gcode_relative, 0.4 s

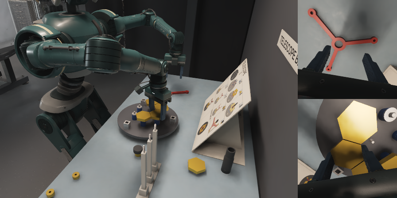R 415 -42 886, 2 -2 -100, -87 50 -3, 57. L 397 319 911, 0 0 -100, 98 18 0, 69. Base. Camera 622 -753 1382, -28 82 -50, 94 33 1

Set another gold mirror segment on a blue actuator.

T1 G91 G1 X-0.2 Y-0.5 Z-0.3 A0.5 B0.0 C0.0 S67.8
